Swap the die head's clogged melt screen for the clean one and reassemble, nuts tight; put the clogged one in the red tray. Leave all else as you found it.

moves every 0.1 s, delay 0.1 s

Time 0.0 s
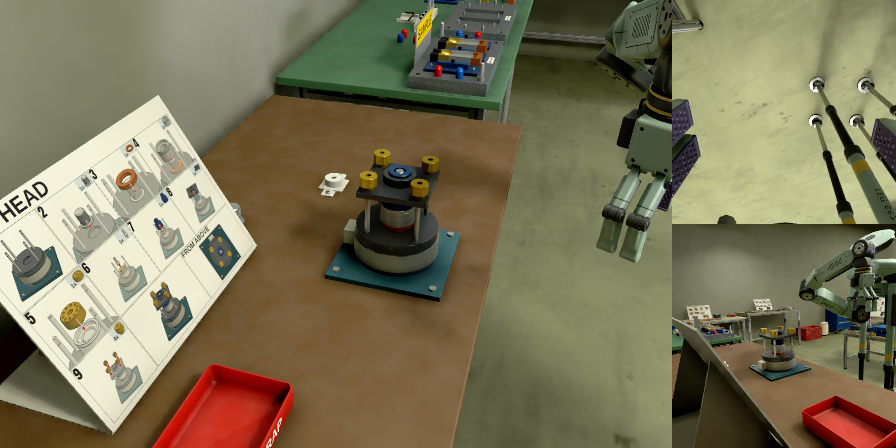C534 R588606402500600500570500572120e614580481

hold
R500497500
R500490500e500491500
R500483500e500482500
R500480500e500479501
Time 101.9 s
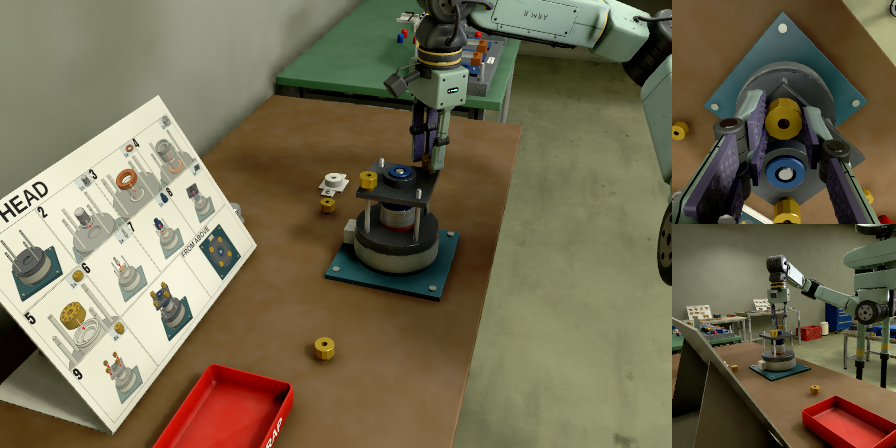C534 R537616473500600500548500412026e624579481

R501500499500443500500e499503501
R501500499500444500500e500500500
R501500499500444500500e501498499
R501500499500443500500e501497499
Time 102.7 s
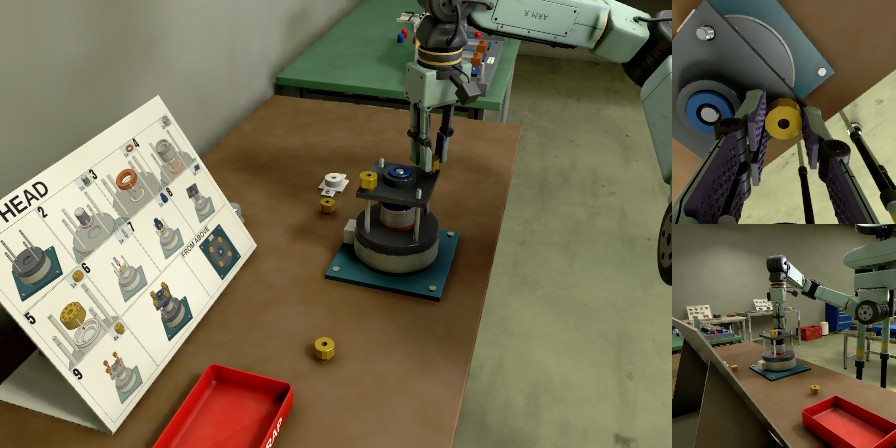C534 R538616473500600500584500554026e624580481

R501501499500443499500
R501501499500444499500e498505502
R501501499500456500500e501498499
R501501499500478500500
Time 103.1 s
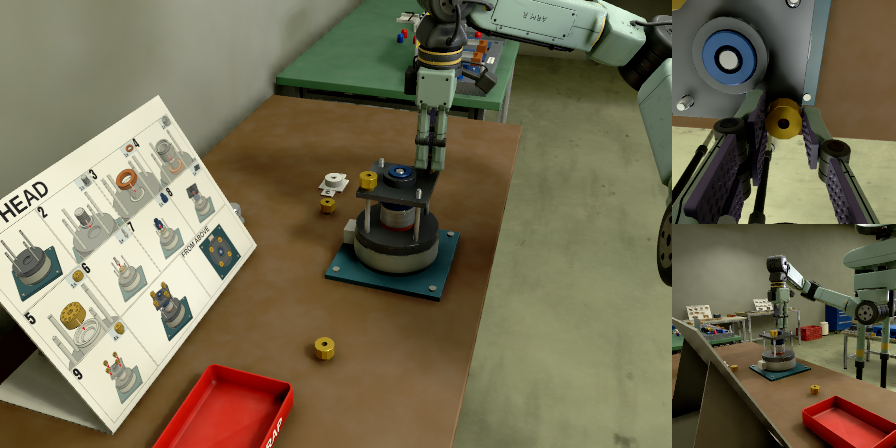C534 R538616473500600500518500598026e624582482

hold
hold
R501501499500499499514
R501501499500499499510
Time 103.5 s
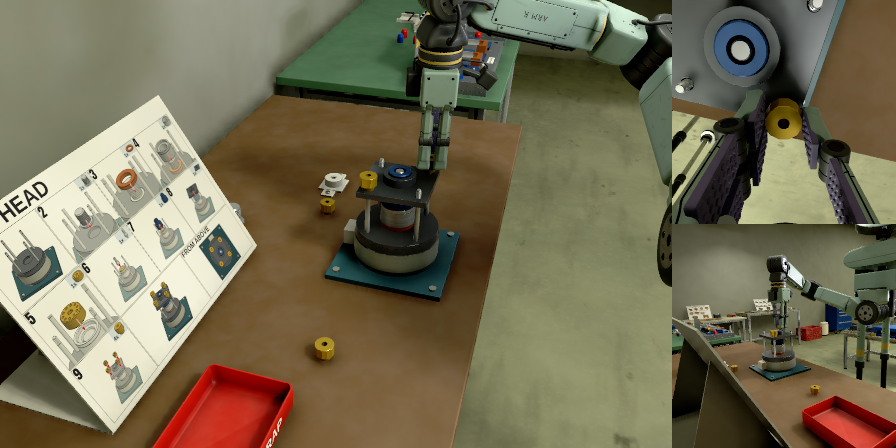C534 R538616473499600500509500600026e624581482

hold
hold
R500500500500503500500
R499500500500523500500
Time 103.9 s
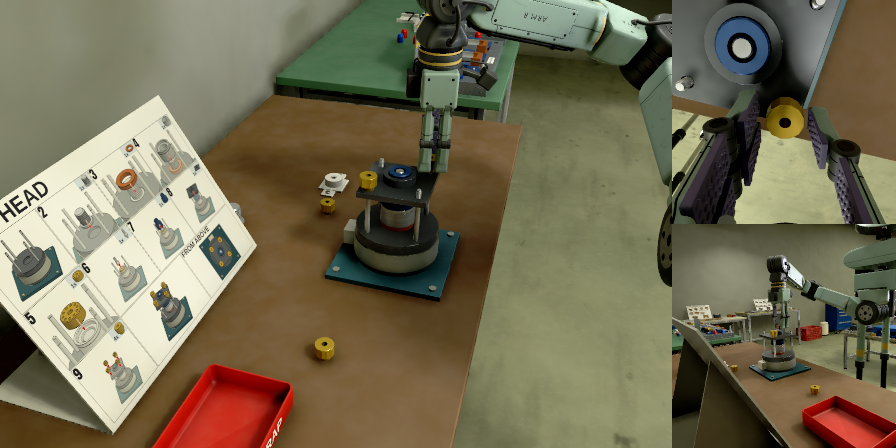C534 R538617473500600500508500600036e624581482

R500500500500544500500
R500499500500553500500e507476490
R500500500500555500500e505484493
R500500500500556500500e503493497
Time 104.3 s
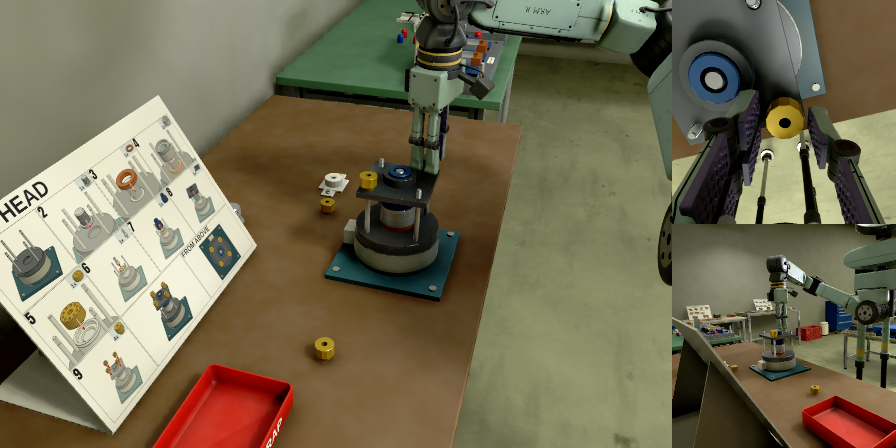C534 R538616473501600500573499568036e626573479

R500500500500556501500e501503501
R500500500500556500500
R500500500500555500500e500500500
R500499500500554500500e500502501
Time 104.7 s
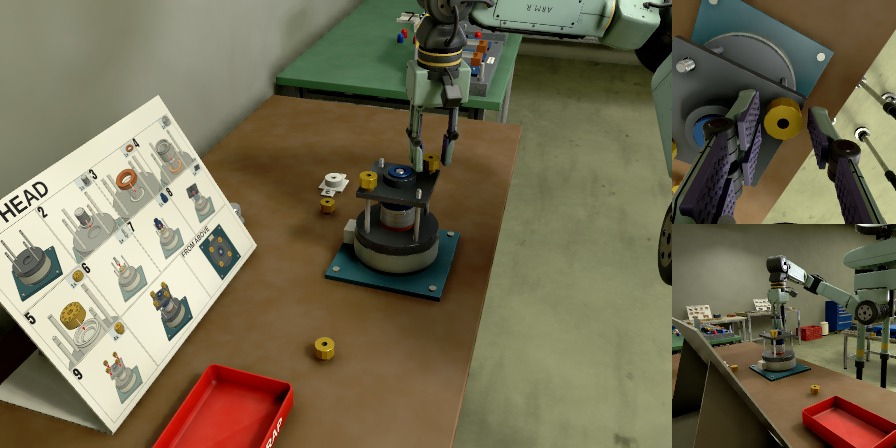C534 R538616473500600500600500492036e626573478

R500500500500555500500e500502501
R500500500500556500500e500502501
R500500500500555500500e500501500
R500501500500554500500e500503501
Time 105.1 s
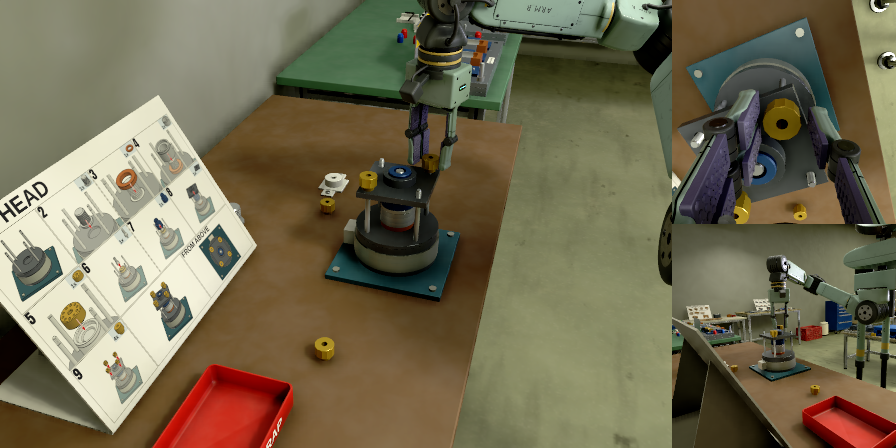C534 R538616473500600500569500428036e626573479

R500500500500556500500e501498499
R500500500500555500500e500499500
R500500500500554500500e500499500
R500500500500556500500e500501500
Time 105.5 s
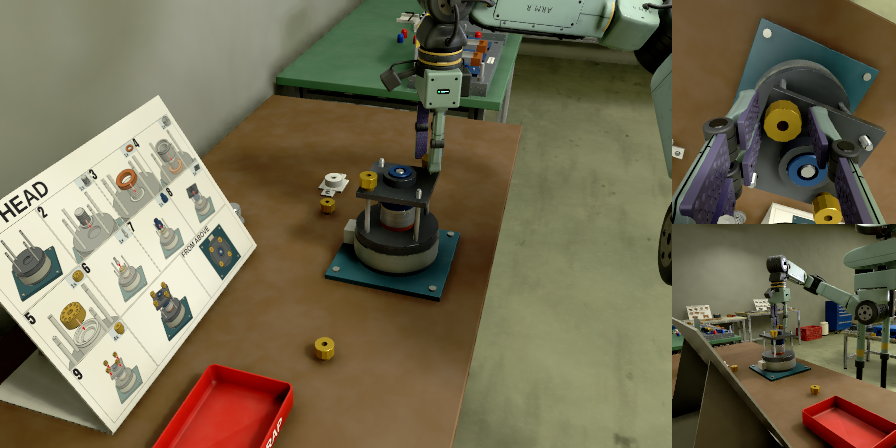C534 R538617473500600500483500401036e626573479

R500500500500556500500e499503501
R500500500500555500500e500500500
R500500500500555500500e500499500
R500500500500556500500e500497499
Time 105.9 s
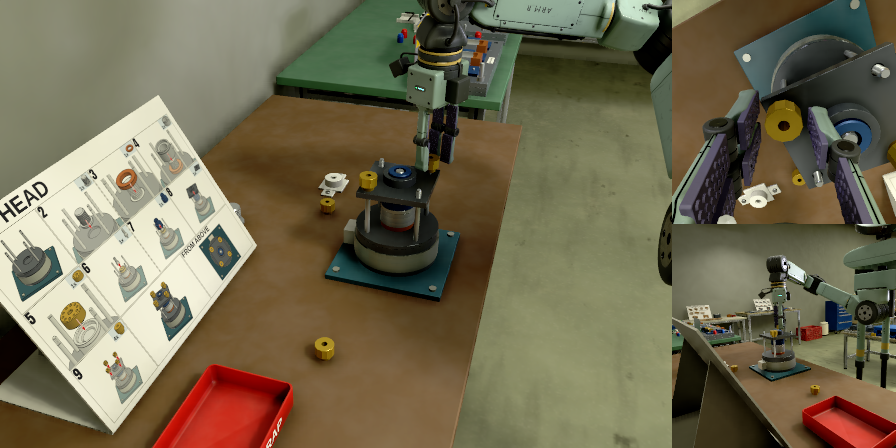C534 R538617473500600500422500438036e626573479

R500500500500555500500e499502501
R500500500500554500500e499501500
R500500500500554500500e499501500
R500500500500555500500e499502501
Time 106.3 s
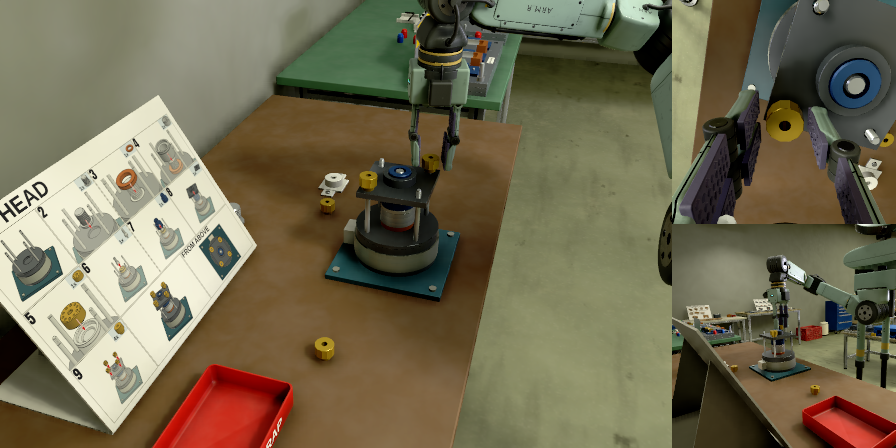C534 R538617473500600500401500516036e626573479

R500500500500555500500e499499500
R500500500500555500500e500495498
R500500500500551500482e500498499
R500500500500530500500
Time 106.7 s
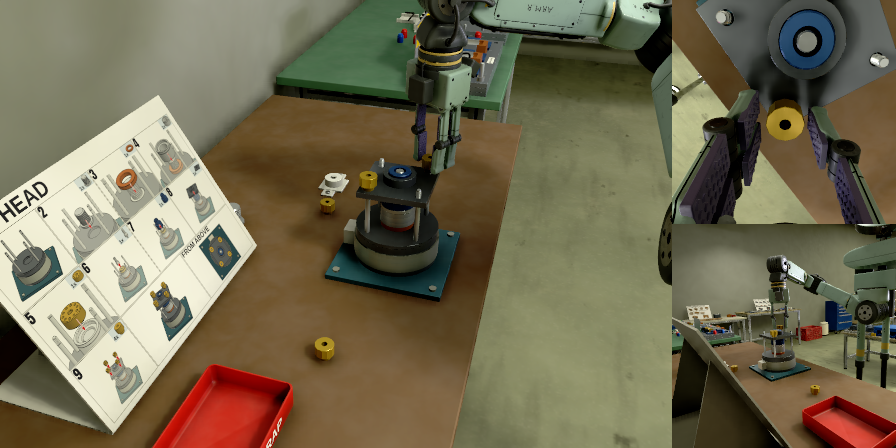C534 R538617473500600500445500583036e626573478

R500500500500504500500
R501500500500477500500
R501500499500456499500e494520509
R501500499500446499500
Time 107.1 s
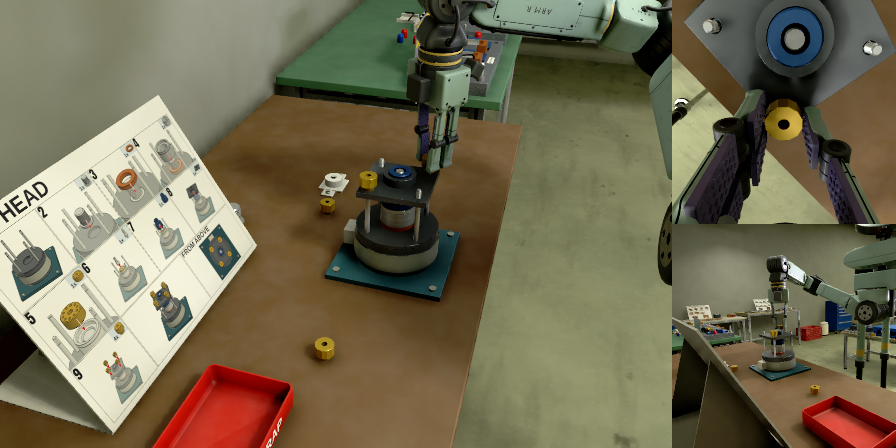C534 R538617474500600500439500579027e626574479

R501500499500444500500e498508503
R501500499500443500500e500502501
R501500499500445499500e500499500
R501500499500444499500e499502501
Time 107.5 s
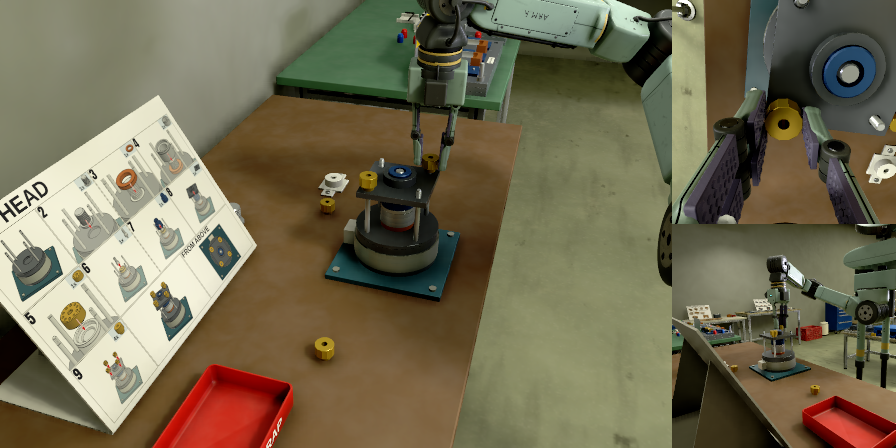C534 R537617474500600501400500510026e624579481

R501500499500444499500e500500500
R501500499500443499500e499503501
R501500499500443499500e500500500
R501500499500443499500e501495498
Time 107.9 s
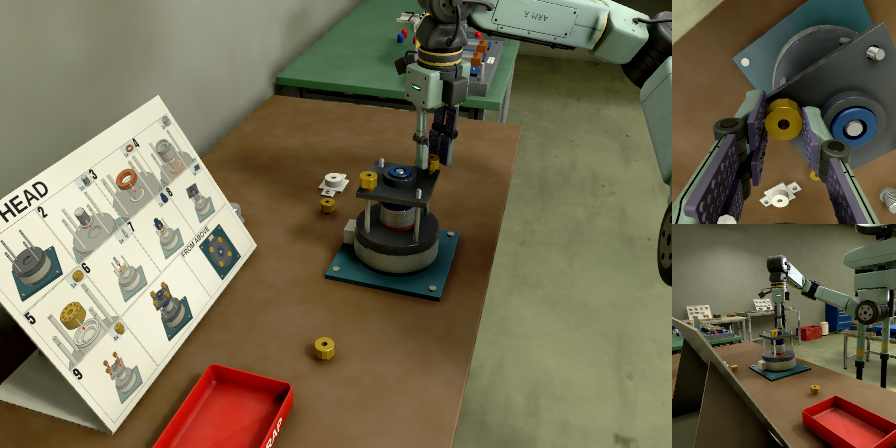C534 R537616473499600500425500434026e624580482

R501500499500444499500e500497499
R501500499500444499500e500499500
R501500499500444499500e499502501
R501500499500443499500e500500500
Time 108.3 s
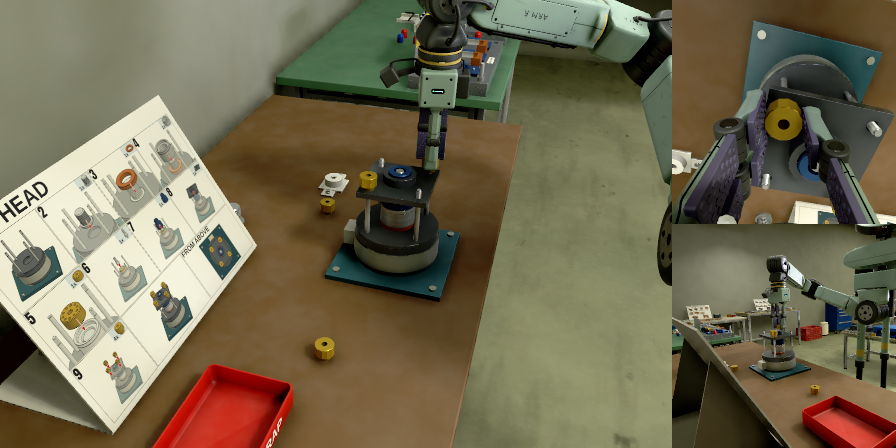C534 R537616473500600500497500400026e624579481

R501500499500443499500e500500500
R501500499500444500500e501495498
R501500499500444500500e500501500
R501500499500443500500e500500500
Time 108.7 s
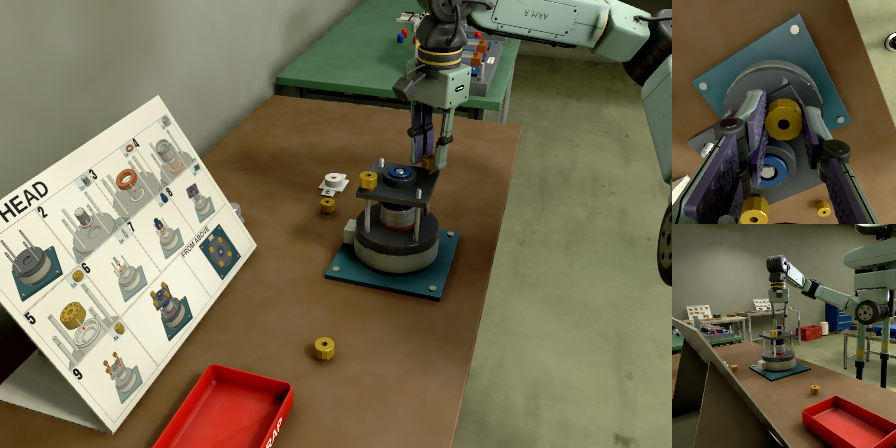C534 R537616473500600500572500430026e624579481

R501500499500443500500e499503501
R501500499500443500500e500497499
R501501499500443500500e500500500
R501501499500443500500e501498499
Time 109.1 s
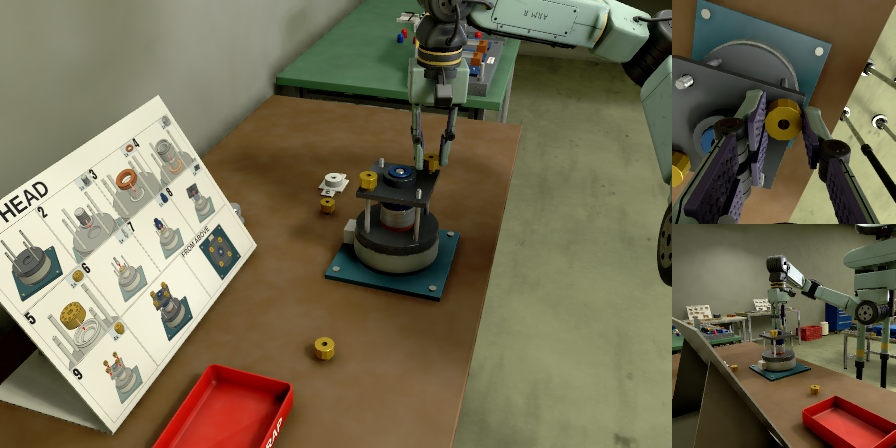C534 R538616473500600500600500506026e624579481

R501501499500444500500e500501500
R501501499500443500500e500500500
R501501499500444500500
R501501499500443500500e498506502
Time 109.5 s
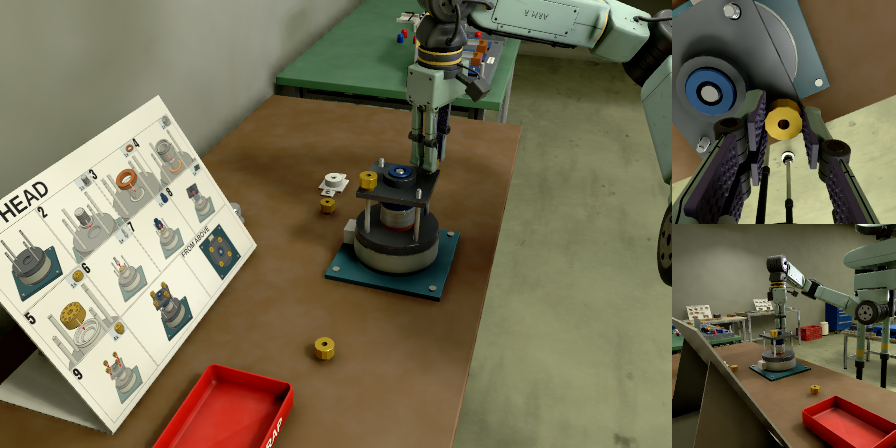C534 R538616473500600500563500577026e624579481

R501500499500447499500e499500500
R501498499500467499500
R501495499500488500500
hold
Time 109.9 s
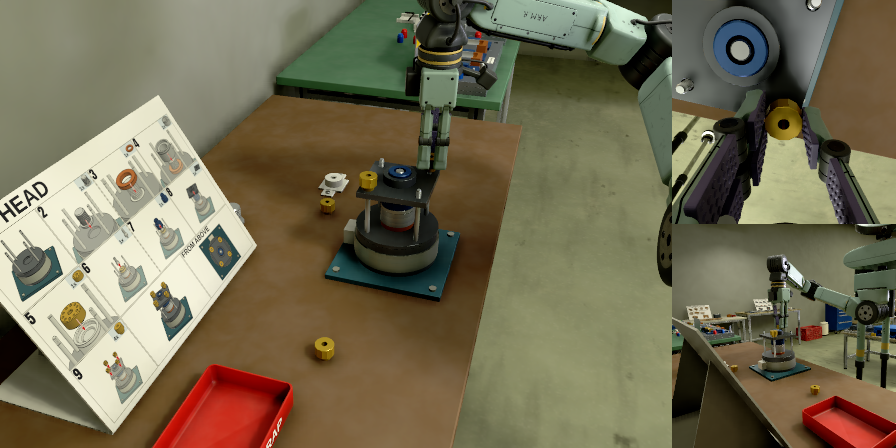C534 R538616473500600501508499600026e624581482

hold
R500499499499499499500
hold
hold
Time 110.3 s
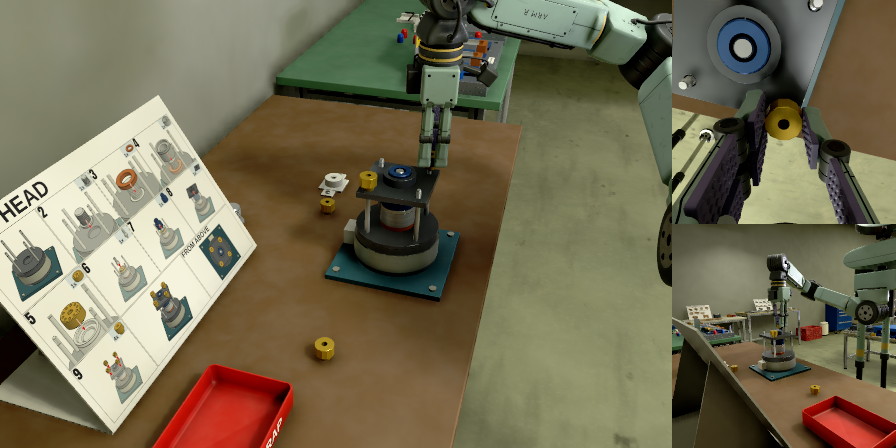C534 R538615473500600500507500600026e624581482

R501491499500502500500
R500483496500504500500
R495480486500509500500
R490483475500515500500
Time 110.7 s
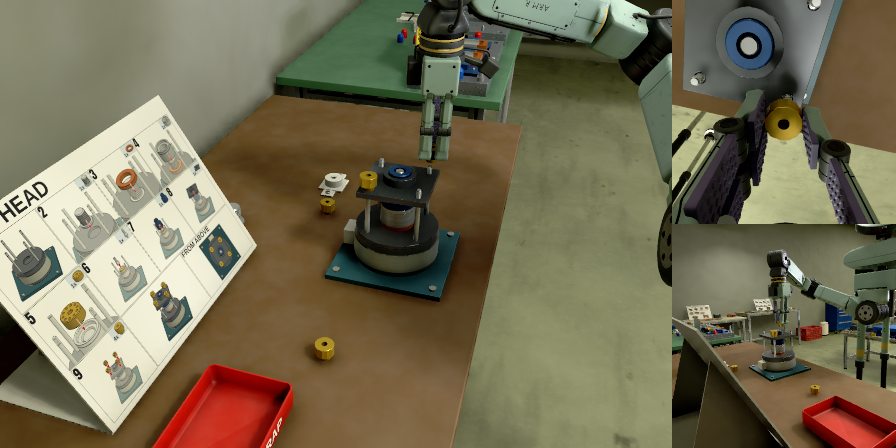C534 R538611472500600500512500599026e623579481

R486491463500518500500e485477492
R484499455500517500500e482477491
R484507452500517500500e476490496
R484514451499518500500e471501500
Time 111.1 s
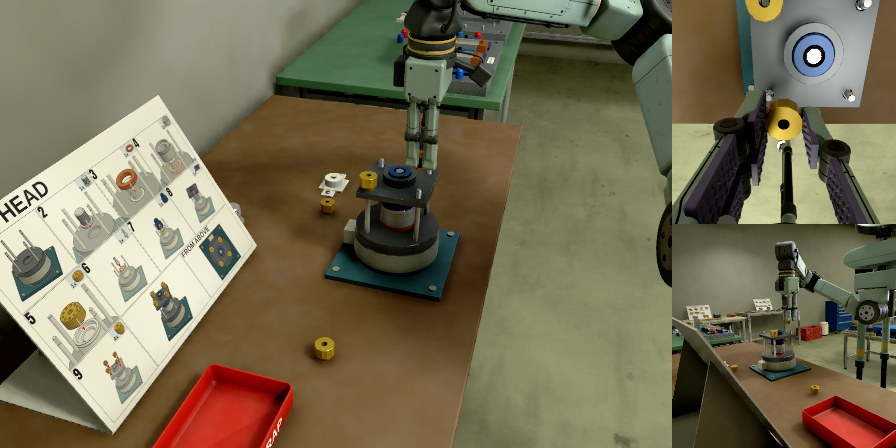C534 R530608452501600501540499592026e613569478

R484520454499518501500e472502500
R485525456499518501500e468509502
R486531461499518501500e468512502
R487536465499518500500e467519503
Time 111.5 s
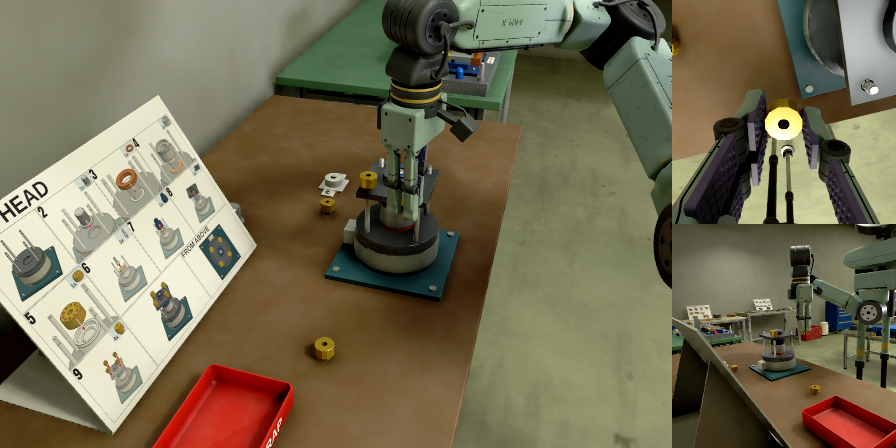C534 R523619434500600500564499577026e600571479

R489540470500517500500e471518502
R491545475500518501500
R493547482500518501500
R495547488499517501500
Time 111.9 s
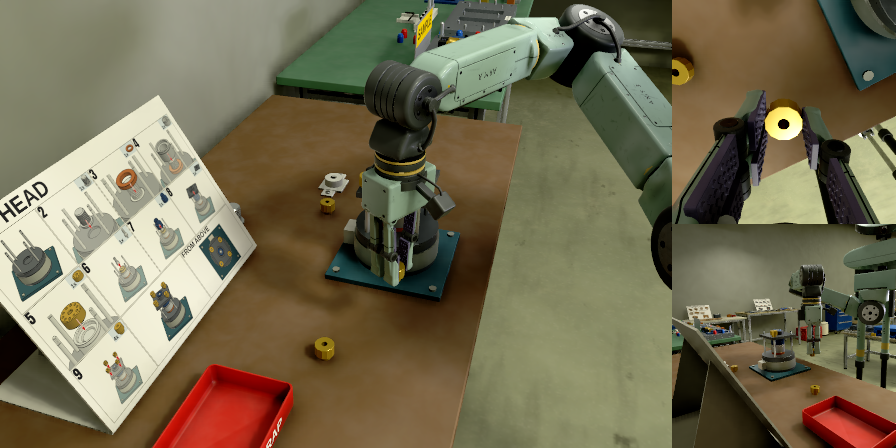C534 R518638423501600501582499558026e589577479

R497543493499516501500
R499535498500514501500
R500524500500508500500
R501514500
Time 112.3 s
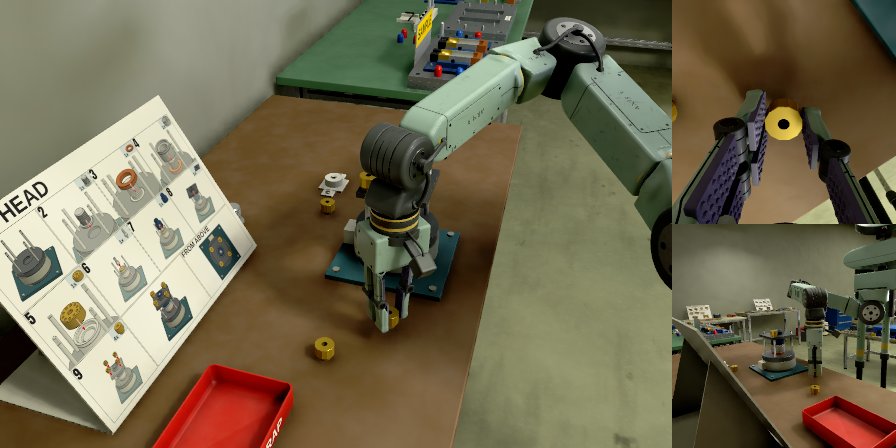C534 R518653421500600500591500541026e586581479

R501506500
hold
R500501501500500500500
hold
R500501500500500500514
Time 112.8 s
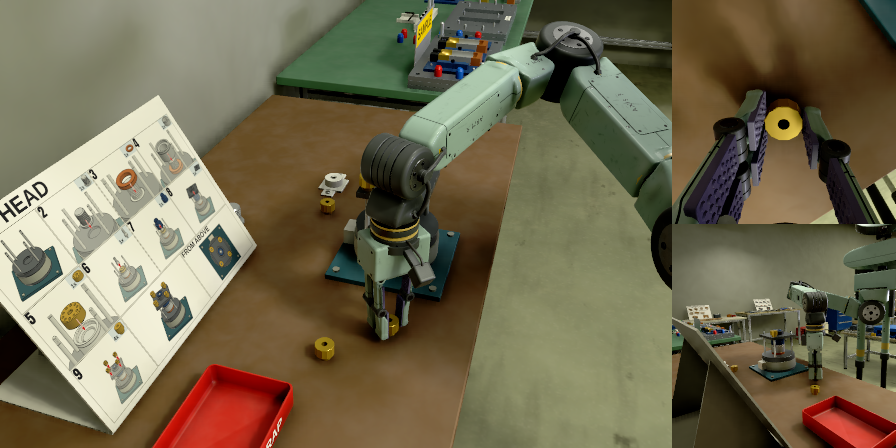C534 R518655421500600500591500541026e585582480

R500501500500500500511
hold
R500500501
R500498501
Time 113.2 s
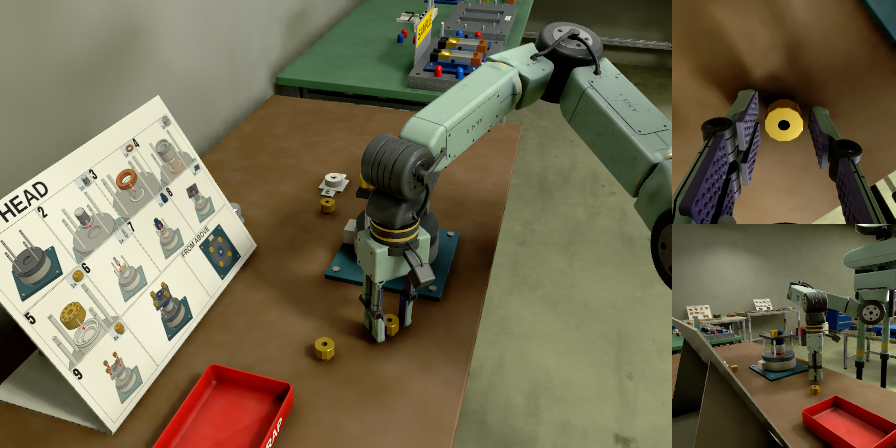C534 R518655421500600500591500541037e585583480

R500490500
R500480500500501500500
R500473501500508500500e503494499
R500472502500515500507e503500501
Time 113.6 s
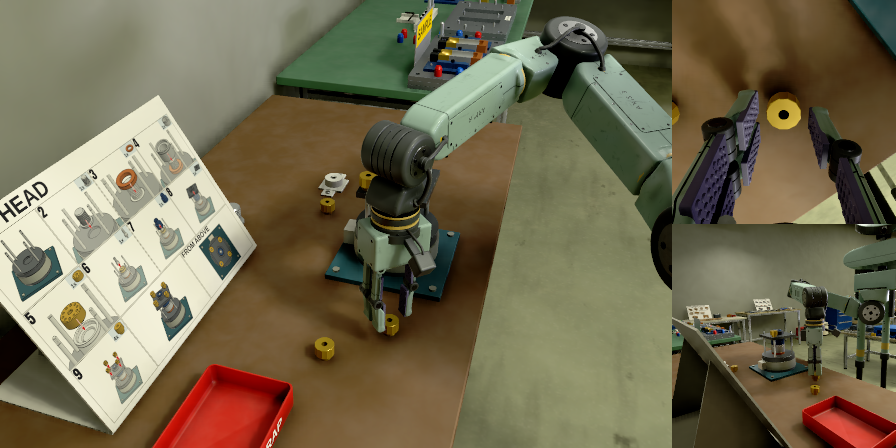C534 R518649421500600500592500539037e586581480

R499473503500518500500e503496499
R499472505500519500500e504490497
R499472507500519499500e503496500
R499474509500519499500e502499500
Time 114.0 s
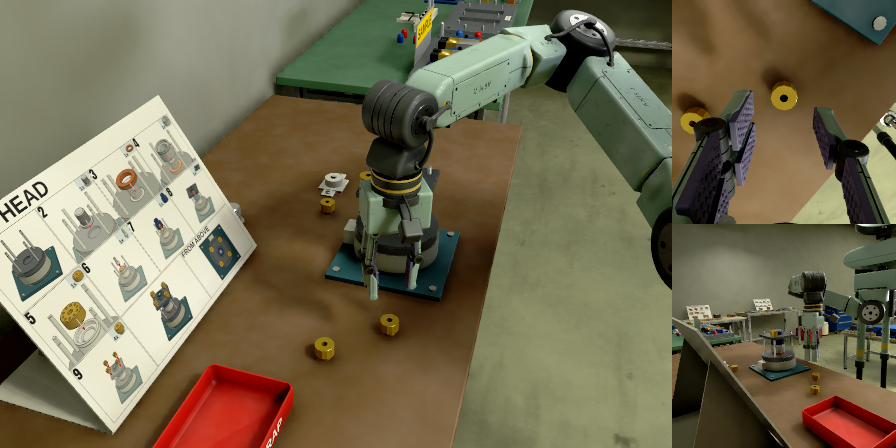C534 R518635423500600500600500509044e588578479

R498475511500520500500e505493498
R497475513500520500500
R497475515500519500500
R497478517500519500500
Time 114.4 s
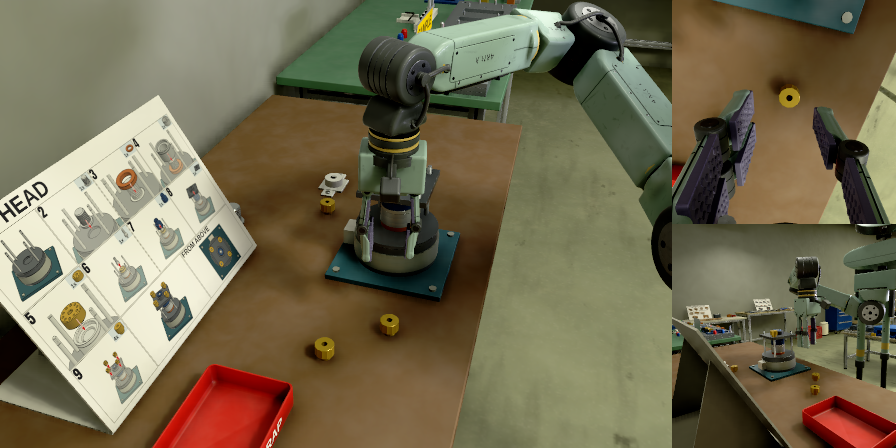C534 R517624429500600500598500479044e592574478

R496479518501519500500e507491498
R496480520501519500500e502501501
R496482522500519499500e503502502
R496484524500519500500
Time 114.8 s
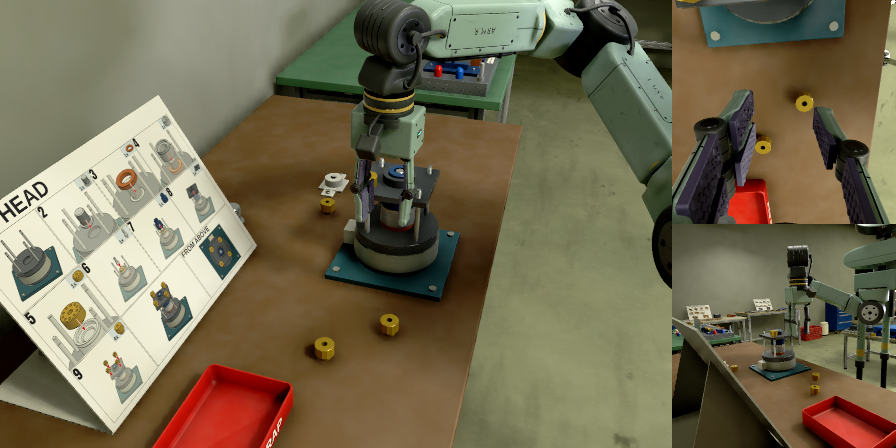C534 R515616436500600500589500455044e594572478

R496486524500519500500
R495487525500520500500
R495489526501520500500
R496491526501519500500
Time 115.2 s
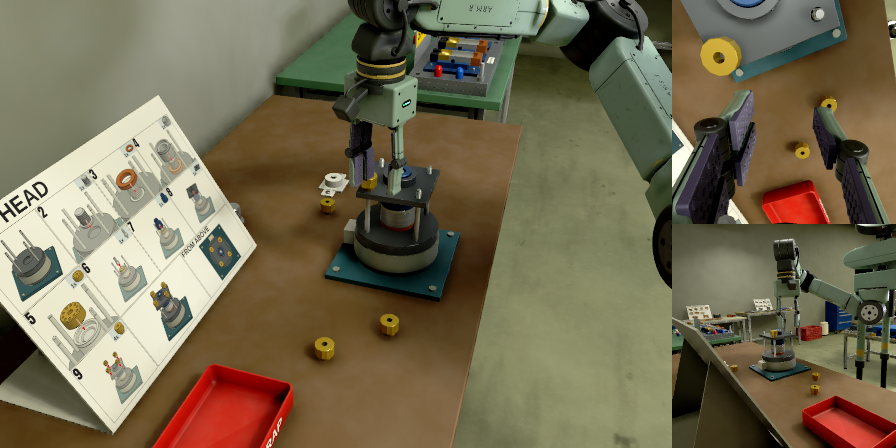C534 R514610449500600500570500428044e597569477

R496492525500519500500
R496495524500519500500
R497498519501519500500e502499500
R498501514501518500500e499509504
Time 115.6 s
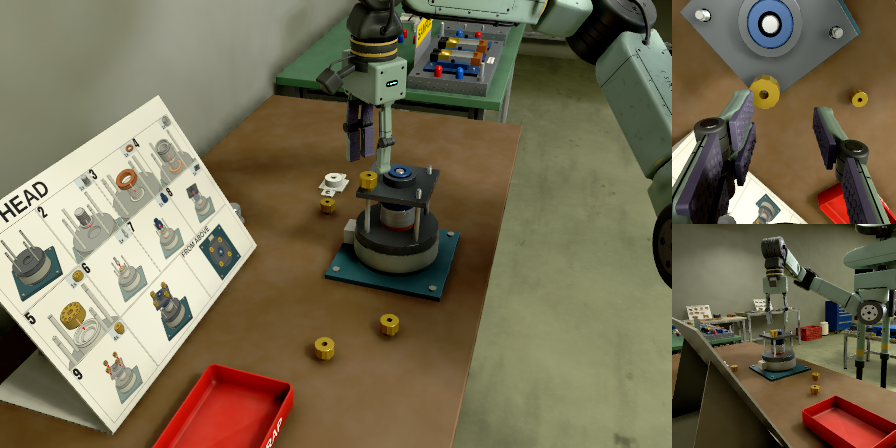C534 R512607458500600500550500413044e598567476

R499505509500515500500e498511505
R499508504500511500500
R500506501
R500502500
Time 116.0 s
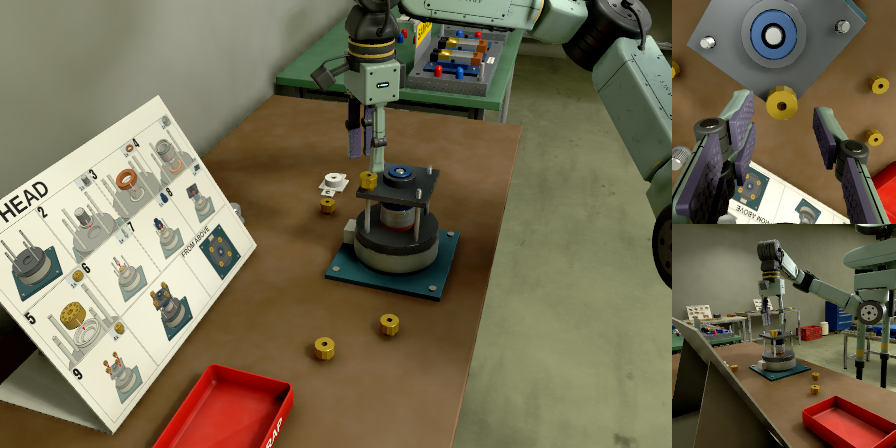C534 R512610461500600500531500405044e598570478

hold
hold
R500509500500500500492
R500517501
R500517501
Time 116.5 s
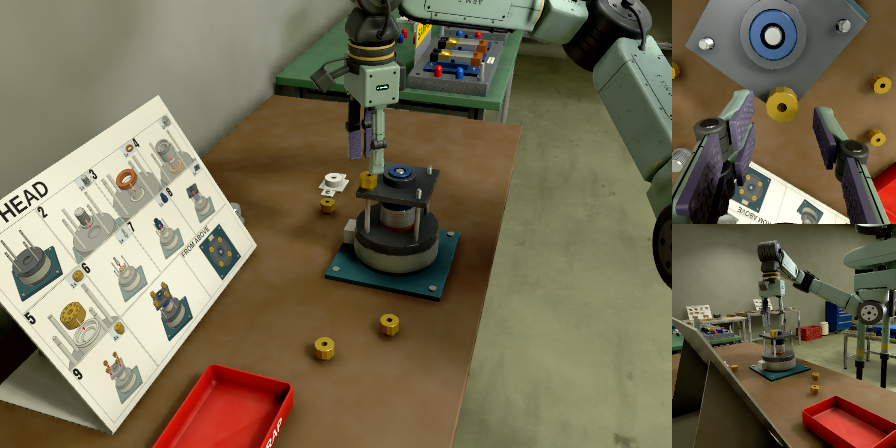C534 R512611461500600500531500405044e598570478

R500512501
R500506500
hold
hold
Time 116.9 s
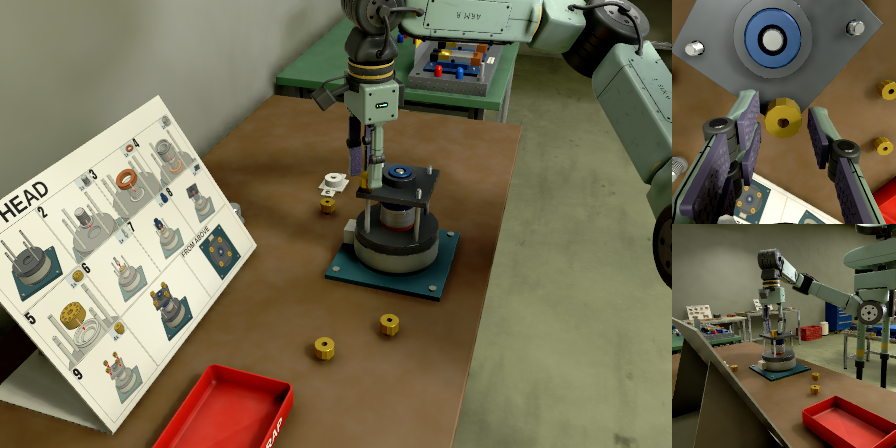C534 R512617461500600500531500405036e599573479

R500500500500499500482
R500500500500494500500
R500500500500476500500
R500500500500457500500
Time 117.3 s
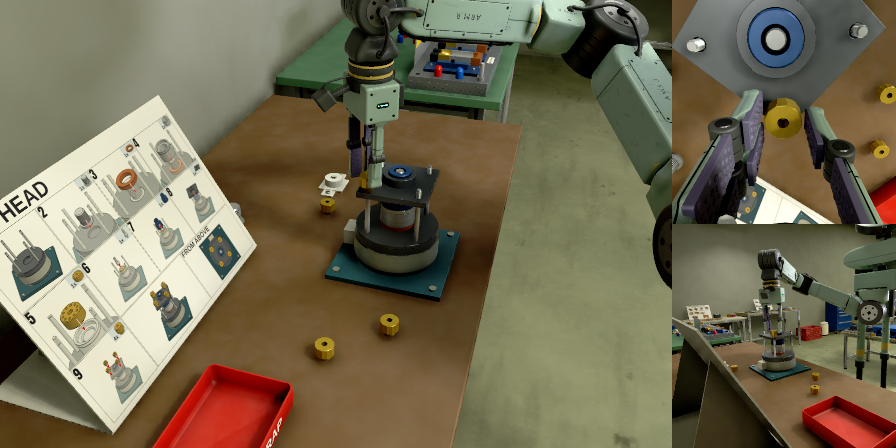C534 R512617461500600500538500408028e599573479

R500500499500446500500
R500500499500445500500
R500501499500447500500e499504501
R500501499499446500500e500501500
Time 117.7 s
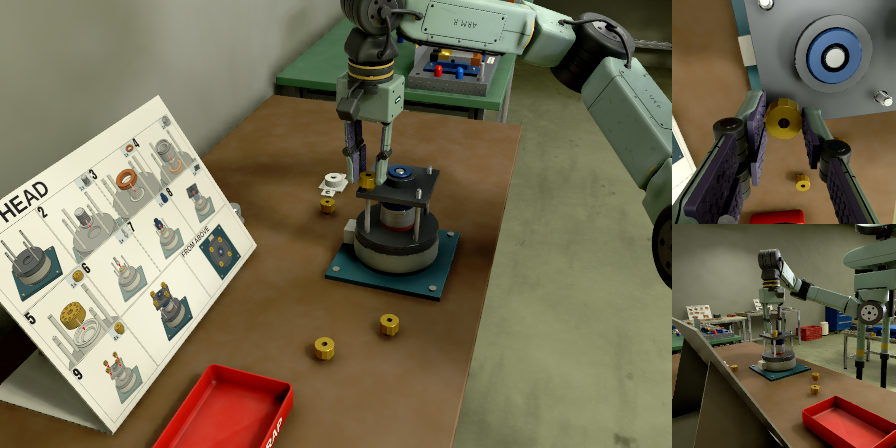C534 R512617462500600501592500462027e596580482

R500501499499446500500e500499500
R500501499500445500500e500499500
R500501499500447500500e500503501
R500501499500445500500e500500500
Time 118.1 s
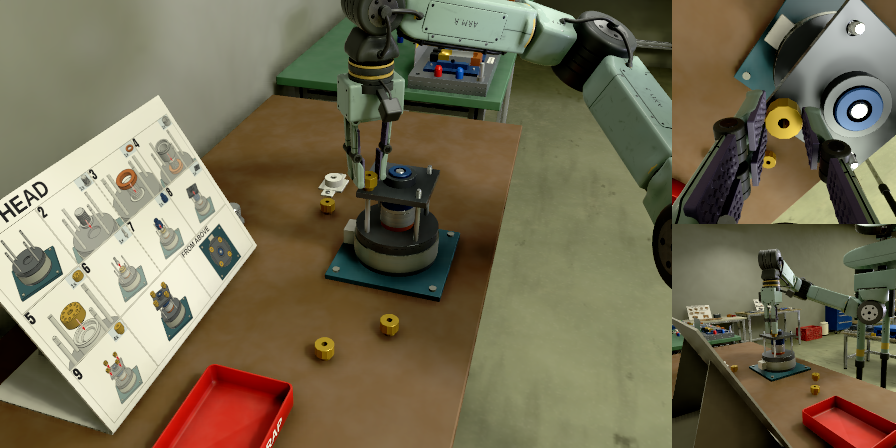C534 R512617462500600501592500540026e597579482

R500501499500445499500
R500501499500445499500e499501500
R500501499500446499500e500498499
R500501499500449499500
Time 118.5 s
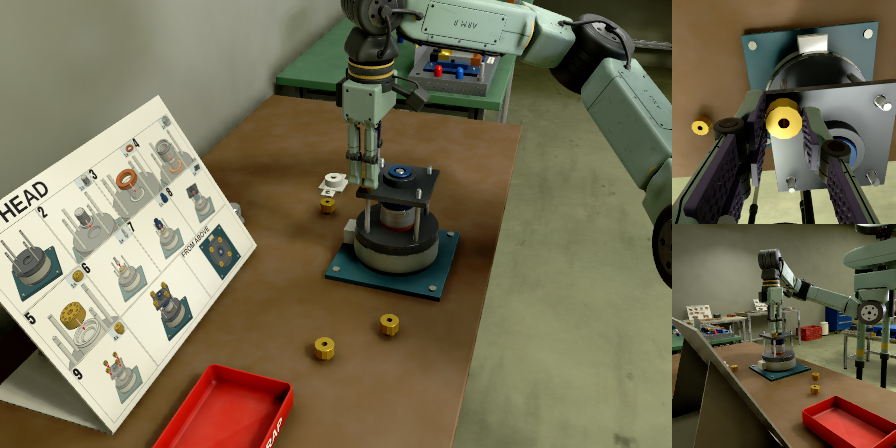C534 R512617462500600500533500594026e596580482

R501501499500468499500
hold
hold
hold
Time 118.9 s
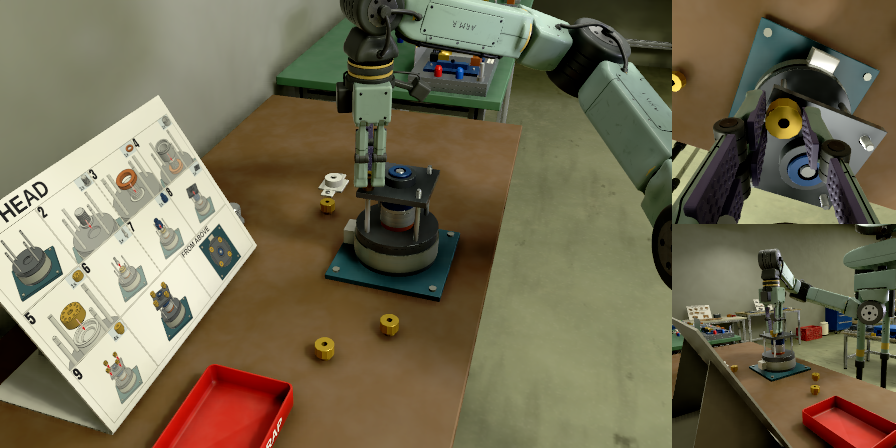C534 R512617461500600500495500600026e595582482

R501501499500500500515
R501501499500500500510
hold
hold
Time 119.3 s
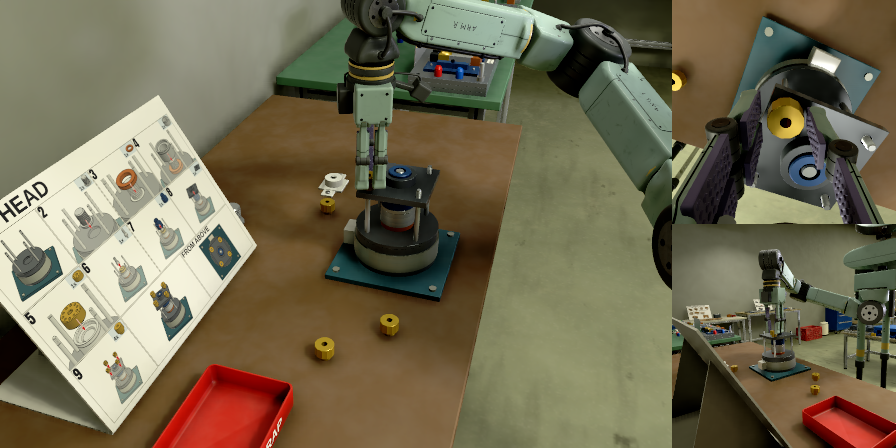C534 R512617461500600500495500600037e596582482

R500500500500513500500
R500500500500535500500
R500500500500550500500e506483495
R500500500500554500500
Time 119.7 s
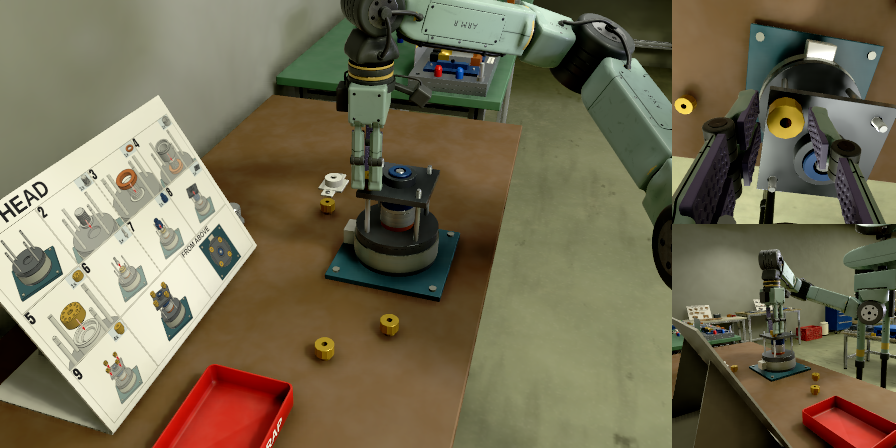C534 R512617461500600500529500596037e596580482

R500500500500555500500
R499500500500555501500
R500499500500556501500e504491497
R501499500500556500500
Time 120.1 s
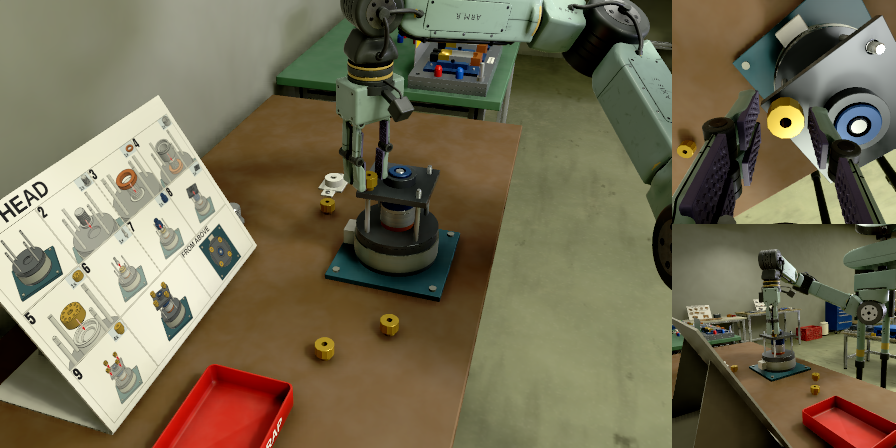C534 R512617461500600501590500543037e599572479

R500500500499555500500e500500500
R500500500500555500500e501502501
R500500500500554500500e500503501
R500500500500556500500e501498499
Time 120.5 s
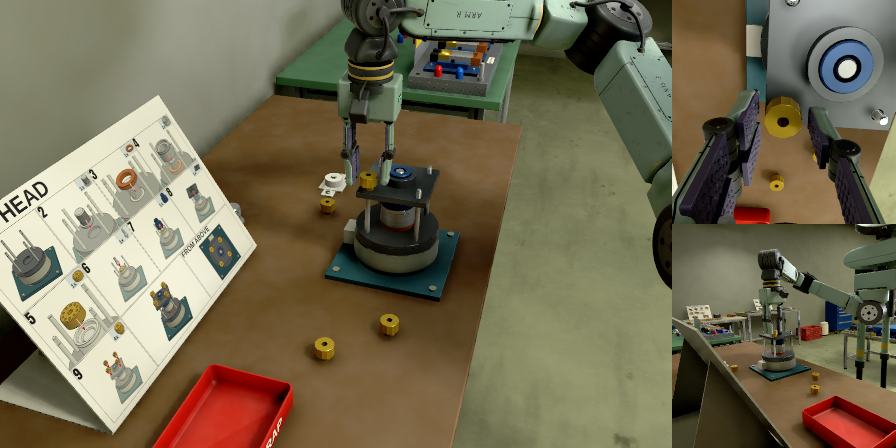C534 R512617461500600500593500463037e599571479

R499500500500556501500e500502501
R499500500500554500500e500499500
R500500500500554500500e499502501
R500500500500555500500e501499500
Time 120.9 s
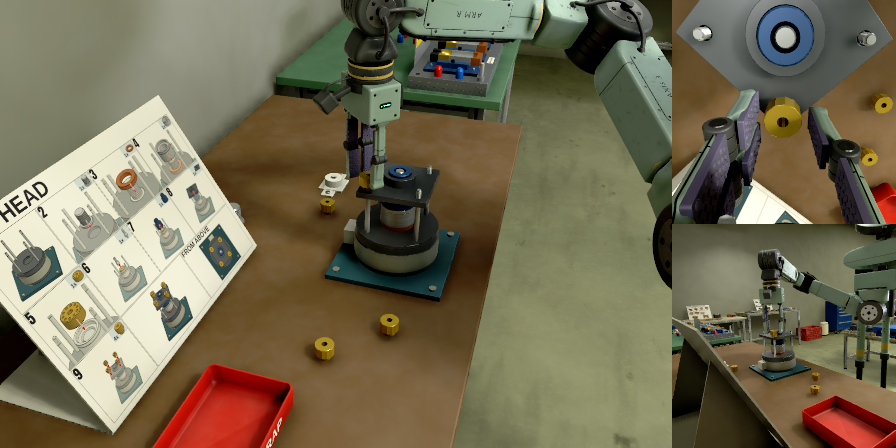C534 R512617461500600500525500403037e599571479

R500500500500555500500e500501500
R500500500500556500500e501498499
R500500500500556500500e500502501
R501500500500556500500e501499500
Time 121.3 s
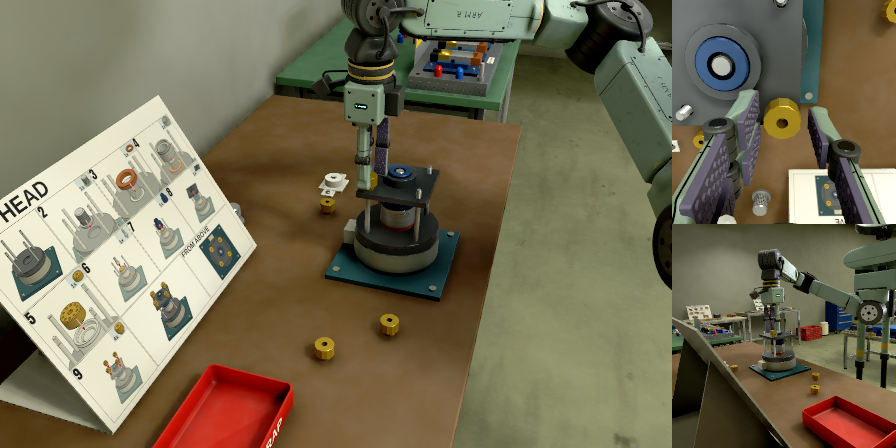C534 R512617461500600500455500411037e599571478

R500500500500555500500e500501500
R500500500500555500500e500498499
R499500500500554500500e499502501
R500500500500555500500e500498499
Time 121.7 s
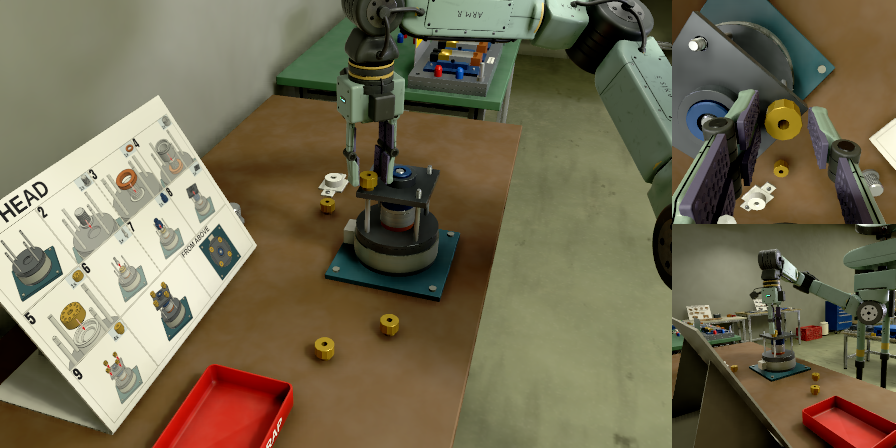C534 R512617461500600500401500483037e599571479

R500500500500556500500e499501500
R500500500500556500500e500498499
R500500500500555500500
R500500501500556500500e501493497
